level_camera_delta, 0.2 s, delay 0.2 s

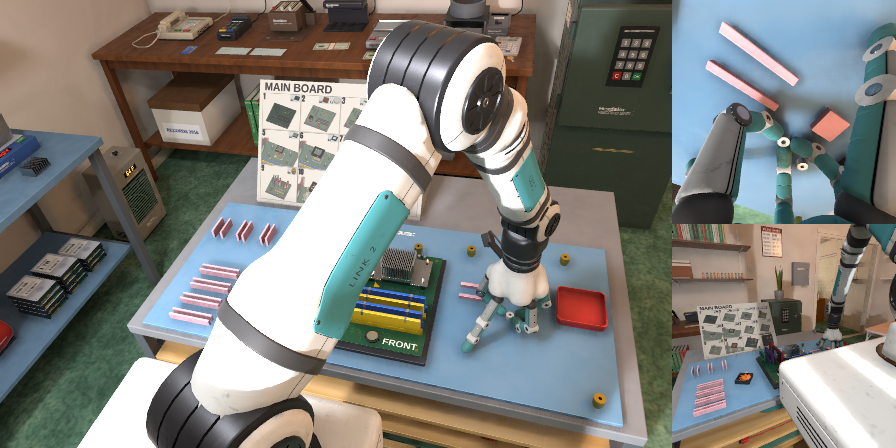R 248 785 604, 0 100 0, 81 0 -59, 15, tips 0 -15 132, 112 -36 129, 9 13 132, -9 12 132, -110 -36 131. Base. Camera 792, -7 65 75, 100 10 0

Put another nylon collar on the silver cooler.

R499502500500500500485t500503499i500500500m499498499r501498499l498499498 B500500500
